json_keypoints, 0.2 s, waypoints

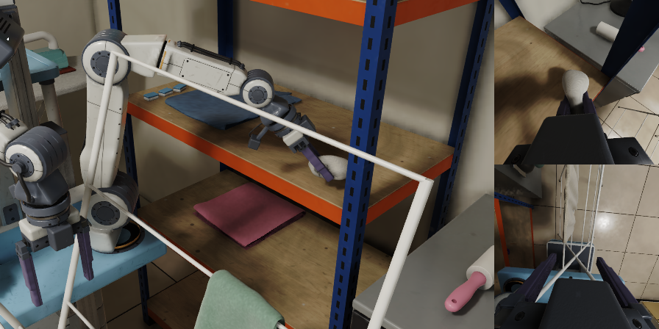R 518 -45 115, 0 0 -100, 0 -100 0, 80. L 612 524 147, 45 45 -77, 72 -69 1, 19. Camera 1212 -302 717, -63 61 -48, 69 72 1
{"right": {"points": [518.0, -45.3, 234.8, 517.9, 4.7, 114.8, 518.0, -95.3, 114.8]}, "left": {"points": [558.3, 470.6, 240.0, 626.0, 510.8, 147.3, 597.7, 538.0, 146.8]}}

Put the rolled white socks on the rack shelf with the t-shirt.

{"right": {"points": [518.0, -45.2, 234.8, 517.9, 4.8, 114.8, 518.0, -95.2, 114.8]}, "left": {"points": [558.4, 527.9, 230.5, 621.3, 581.7, 142.4, 597.6, 601.0, 142.4]}}
